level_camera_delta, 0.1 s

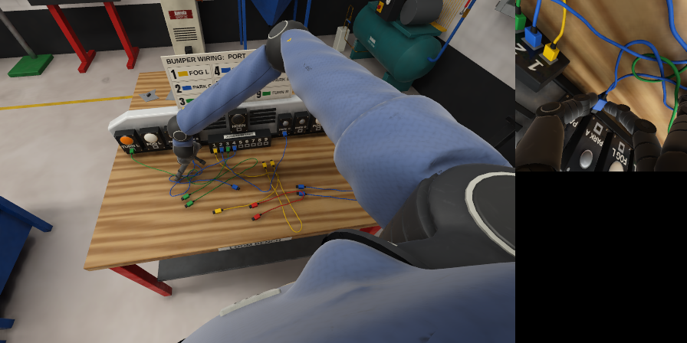R -320 835 725, -18 81 56, -60 37 -71, 65, tips 0 -17 176, 15 126 155, -15 16 178. Base. Head -30 53. Camera 1753, 0 80 60, 100 0 0

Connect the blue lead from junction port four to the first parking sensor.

R498494499497502500485t500510496m500485494 B500500500
